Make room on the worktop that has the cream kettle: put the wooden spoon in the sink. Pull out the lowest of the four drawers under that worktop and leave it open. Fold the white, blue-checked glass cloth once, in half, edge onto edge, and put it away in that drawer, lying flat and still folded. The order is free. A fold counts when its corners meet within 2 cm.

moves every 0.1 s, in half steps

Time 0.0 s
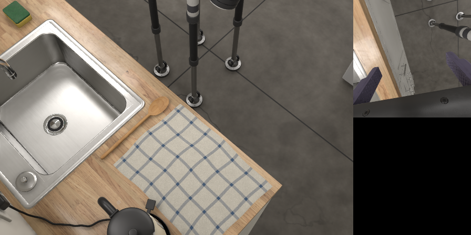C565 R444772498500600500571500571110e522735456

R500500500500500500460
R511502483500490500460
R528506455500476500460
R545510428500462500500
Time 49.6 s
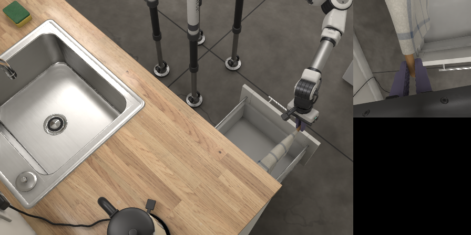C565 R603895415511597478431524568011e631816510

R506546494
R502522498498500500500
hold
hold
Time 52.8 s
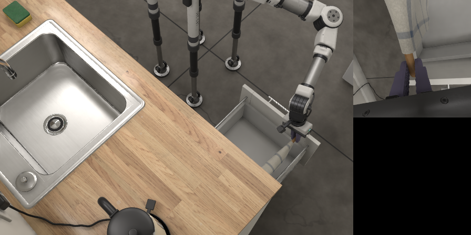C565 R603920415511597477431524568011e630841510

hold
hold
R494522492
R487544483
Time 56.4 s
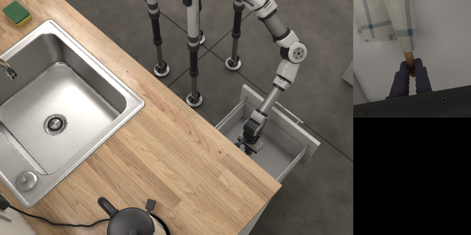C565 R560983424502599486429512570011e602876497

R477532523502500502500
R477532523502500504500
R477532523504500504500
R477532521
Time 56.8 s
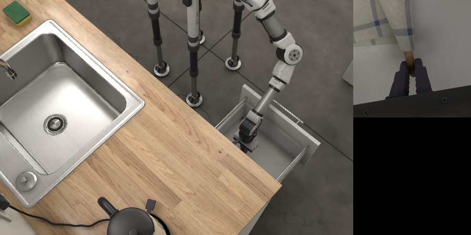C565 R556990429500599488429509570011e598879497

R477530519502500502500
R483524517502500502500
R490514510
hold
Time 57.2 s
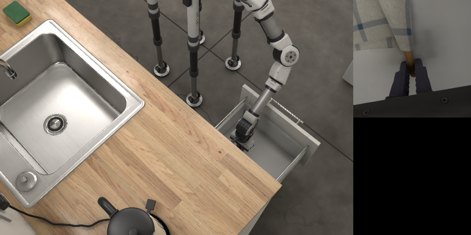C565 R553994432500599490429507570011e595882498

hold
hold
hold
Re505488488
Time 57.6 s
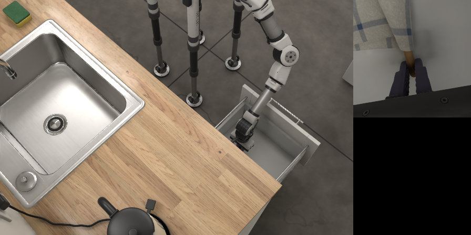C565 R553994432500599490429507570011e595882498

Re510466462
Re509448440
Re503442432
Re495442432
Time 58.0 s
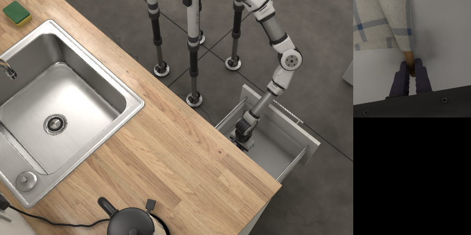C565 R552994432500599489429507570011e597873487

Re487444432
Re477444433
Re469446435
R502498500e466454443
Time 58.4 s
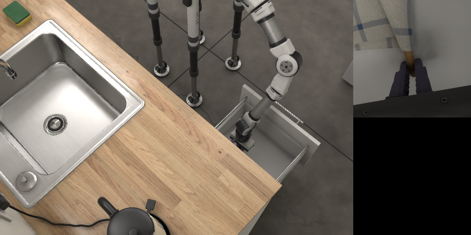C565 R553994432500599489429507570011e592862473

Re477474467
hold
hold
hold
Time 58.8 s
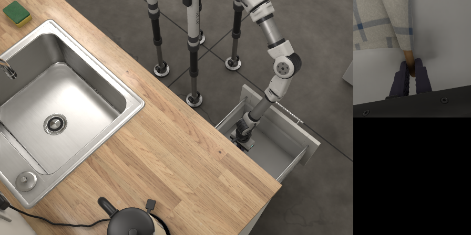C565 R553994432500599490429507570011e589858469

hold
R498498510
R497494522500500502500e521504513
R497494528e529506523
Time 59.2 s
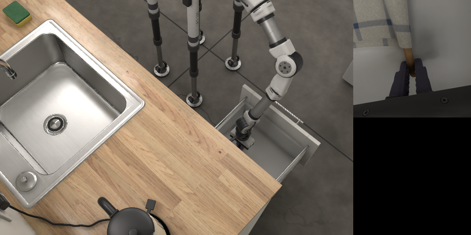C565 R552993435499599490429507570011e591858470

R499496528502498502500e529510527
R501498528e525510525
R503500528500500502500e525510525
R505500526e525510527
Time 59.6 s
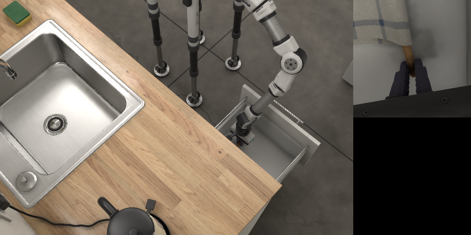C565 R553993441498600491429505570011e596860475

R505500526e523512529
R505500524e521512529
R505500522e519512525
R503500514e511508516
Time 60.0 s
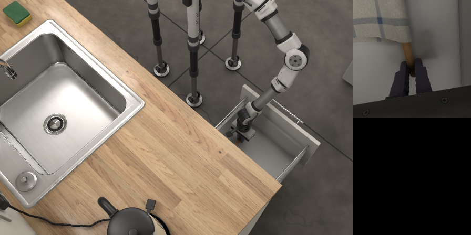C565 R554993445498600490429505570011e601863481

Re504504506
R500500500
hold
hold
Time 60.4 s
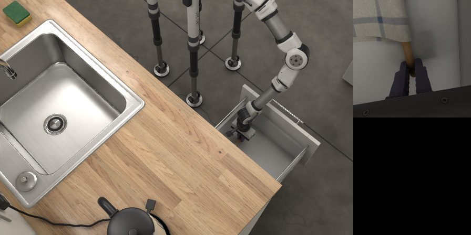C565 R554993445498600491429505570011e601863482

hold
R500502500500500500500
R500506500502500498500e494510502
R500510500502500496500e492516506
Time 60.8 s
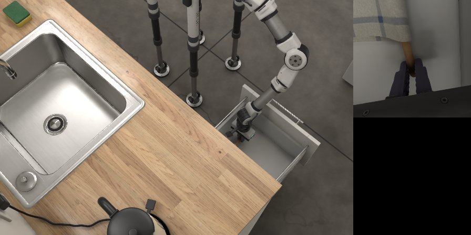C565 R554994445499600492429505570011e601864482

R500512500500500496500e492518508
R500512500500500496500e494520510
R500510500e497520514
R500510500e499520516
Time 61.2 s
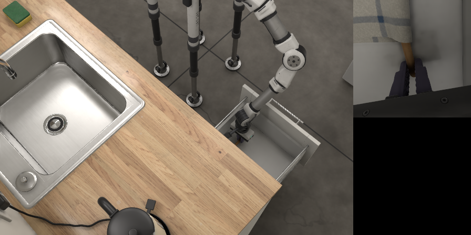C565 R554996446502600492429507570011e600867484

R500508500e499518516
R500508500e499518516
R500508500e499518518
R500508500e499518518
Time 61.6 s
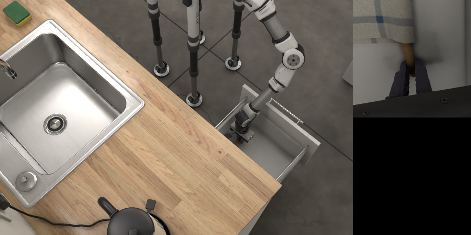C565 R554998445502600492429507570011e599871487

R500508500e499518516
R500500500500500500500e500500500
hold
hold
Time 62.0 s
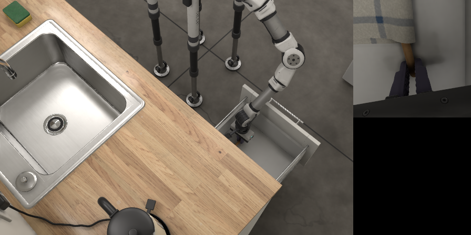C565 R554998445501600491429507570011e600872489

hold
hold
hold
R500500502
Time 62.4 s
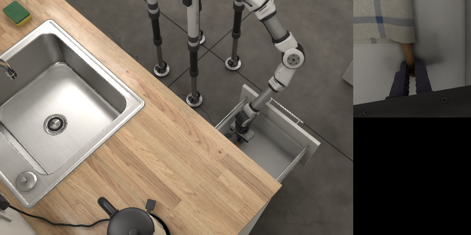C565 R554998445501600491429507570011e600872489

R498498506502500502500e504502508
R495494512504500506500e511504516
R493496516506500510500e513506519
R493498516509500512500e509506518
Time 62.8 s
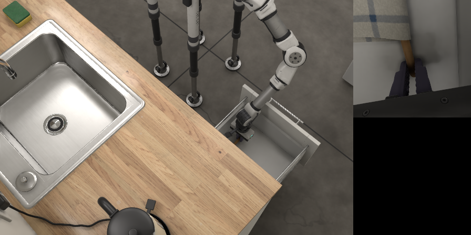C565 R553997448497600495429501570011e601872491

Re505504512
hold
R500500502
hold
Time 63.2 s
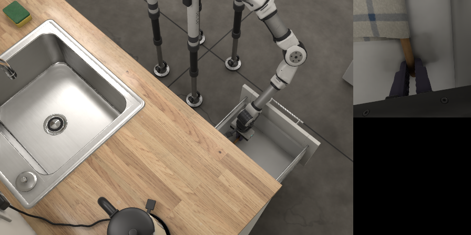C565 R553997449495600497429499570011e602873493

hold
hold
hold
Re498494490
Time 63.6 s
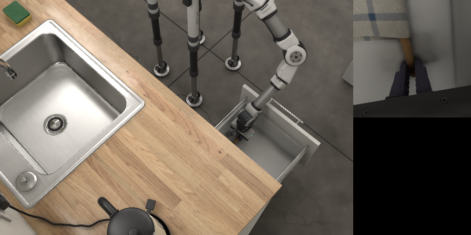C565 R553997449495600497429499570011e602873493

Re495478468
Re490466450
Re484462443
Re480460443
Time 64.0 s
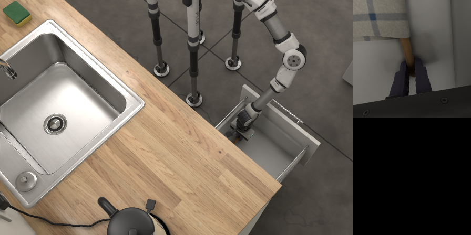C565 R553997449495600497429499570011e600867484

Re478468451
hold
hold
hold
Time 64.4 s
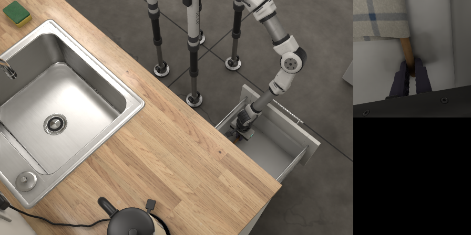C565 R553997449495600497429498570011e597863478

R508500490
R515502481496500500500e506506510
R521500475e513512519
R521500475496500498500e513518525
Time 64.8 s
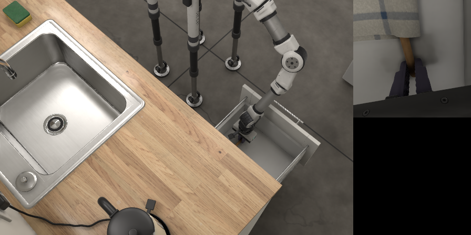C565 R556997445495600495429500570011e598864480

R523500473e511518526
R523500473498500498500e507522524
R523500471498500498500e507520524
R523500473e505520522
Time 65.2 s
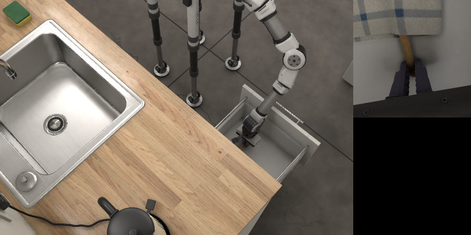C565 R560997439497600494429502570011e600867484

R523500475496500498500e503516518
R517500479e501510512
R509500488e498506506
Re500502504
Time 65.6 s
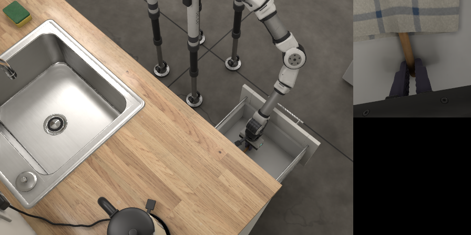C565 R564997436498600493429503570011e600870487

hold
R500500500
R502500498
R507500488498500498500e498508506
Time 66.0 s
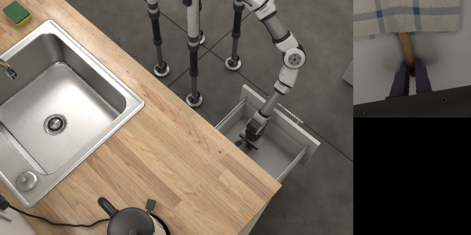C565 R564997435498600493429504570011e600870487

R515498475e497516512
R521500471498500496500e494514506
R523498469496500496500
R521500469496500496500
